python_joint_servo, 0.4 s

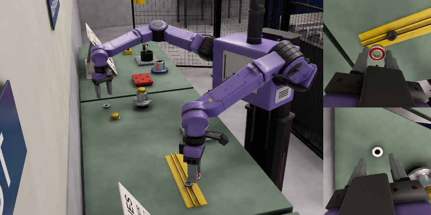R joints 130 67 35 75 81 94 -125, 512 -539 77, -1 0 -100, -100 -10 1, 55. L joints 126 18 24 70 -13 -75 -16, 616 251 89, 1 0 -100, -81 -58 -1, 41. Torso joints 716. Base. Camera 1215 911 766, -53 -73 -44, -80 60 -4
right.servo_j([2.273, 1.170, 0.614, 1.314, 1.414, 1.634, -2.177])
right.gripper.move(0.055)
left.servo_j([2.197, 0.319, 0.422, 1.230, -0.229, -1.309, -0.287])
left.gripper.move(0.041)
torso.move(0.716)
base.move(0.000, 0.000, 0.000)

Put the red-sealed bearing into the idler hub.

right.servo_j([2.272, 1.170, 0.614, 1.314, 1.414, 1.632, -2.176])
left.servo_j([2.404, 0.286, 0.447, 1.553, -0.253, -1.228, -0.117])
left.gripper.move(0.031)
